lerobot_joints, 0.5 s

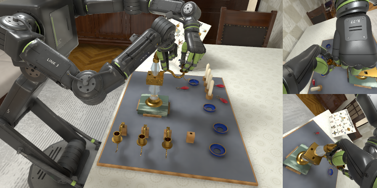R joints 65 21 -44 84 82 -85 -46, 533 -35 216, 17 6 -98, -5 100 6, 0, tips 15 43 123, 23 53 125, 6 54 126, -10 41 63, -21 40 57. L joints 95 5 -97 38 130 -65 -34, 611 -33 224, -20 -11 -97, -44 90 -1, 15, tips 15 -30 124, 23 -59 126, 6 -60 126, -10 -43 56, -22 -42 51. Torso joints 395. Base. Camera 549 -860 616, -11 83 -54, 99 14 1
{"right_j1.pos": 65.5, "right_j2.pos": 21.1, "right_j3.pos": -44.5, "right_j4.pos": 83.6, "right_j5.pos": 81.9, "right_j6.pos": -84.8, "right_j7.pos": -46.1, "right_grip.pos": 0, "right_thumb_x.pos": 15.4, "right_thumb_y.pos": 43.0, "right_thumb_z.pos": 122.9, "right_index_x.pos": 23.3, "right_index_y.pos": 52.9, "right_index_z.pos": 124.9, "right_middle_x.pos": 6.3, "right_middle_y.pos": 53.5, "right_middle_z.pos": 125.6, "right_ring_x.pos": -9.5, "right_ring_y.pos": 40.9, "right_ring_z.pos": 62.7, "right_little_x.pos": -21.3, "right_little_y.pos": 39.9, "right_little_z.pos": 56.9, "left_j1.pos": 95.3, "left_j2.pos": 5.5, "left_j3.pos": -97.3, "left_j4.pos": 38.3, "left_j5.pos": 130.0, "left_j6.pos": -64.6, "left_j7.pos": -34.1, "left_grip.pos": 16, "left_thumb_x.pos": 15.5, "left_thumb_y.pos": -29.5, "left_thumb_z.pos": 124.2, "left_index_x.pos": 23.2, "left_index_y.pos": -58.9, "left_index_z.pos": 125.9, "left_middle_x.pos": 6.0, "left_middle_y.pos": -60.4, "left_middle_z.pos": 125.5, "left_ring_x.pos": -10.2, "left_ring_y.pos": -43.2, "left_ring_z.pos": 55.8, "left_little_x.pos": -21.8, "left_little_y.pos": -41.8, "left_little_z.pos": 50.8, "t1.pos": 394.6, "forward.pos": 0.0, "left.pos": 0.0, "turn_left.pos": 0.0}

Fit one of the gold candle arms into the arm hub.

{"right_j1.pos": 65.1, "right_j2.pos": 21.1, "right_j3.pos": -44.7, "right_j4.pos": 82.9, "right_j5.pos": 81.6, "right_j6.pos": -84.6, "right_j7.pos": -46.6, "right_grip.pos": 1, "right_thumb_x.pos": 16.0, "right_thumb_y.pos": 46.2, "right_thumb_z.pos": 121.8, "right_index_x.pos": 23.1, "right_index_y.pos": 51.5, "right_index_z.pos": 123.6, "right_middle_x.pos": 5.5, "right_middle_y.pos": 48.0, "right_middle_z.pos": 123.5, "right_ring_x.pos": -9.5, "right_ring_y.pos": 41.0, "right_ring_z.pos": 62.6, "right_little_x.pos": -21.2, "right_little_y.pos": 40.0, "right_little_z.pos": 57.0, "left_j1.pos": 95.1, "left_j2.pos": 5.1, "left_j3.pos": -97.1, "left_j4.pos": 37.1, "left_j5.pos": 130.1, "left_j6.pos": -65.3, "left_j7.pos": -35.0, "left_grip.pos": 1, "left_thumb_x.pos": 11.4, "left_thumb_y.pos": -58.5, "left_thumb_z.pos": 112.2, "left_index_x.pos": 21.8, "left_index_y.pos": -44.3, "left_index_z.pos": 120.2, "left_middle_x.pos": 5.3, "left_middle_y.pos": -43.5, "left_middle_z.pos": 117.4, "left_ring_x.pos": -10.7, "left_ring_y.pos": -43.6, "left_ring_z.pos": 55.2, "left_little_x.pos": -21.2, "left_little_y.pos": -41.0, "left_little_z.pos": 51.1, "t1.pos": 394.5, "forward.pos": 0.1, "left.pos": 0.0, "turn_left.pos": 0.0}
